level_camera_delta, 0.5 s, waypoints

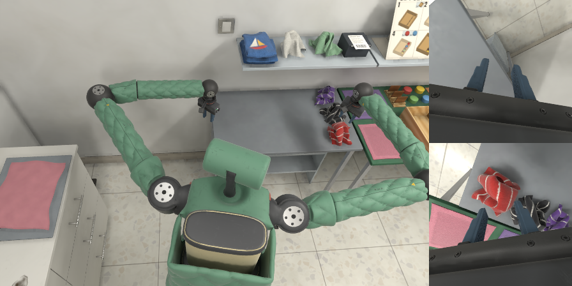R 728 1211 1113, 0 99 11, -74 -7 67, 47. L 7 1257 1139, 0 100 0, -79 -1 61, 40. Base. Camera 2120, 2 79 61, 100 -3 0

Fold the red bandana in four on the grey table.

R540508516496565505497 L500500500500500500500 B500500500
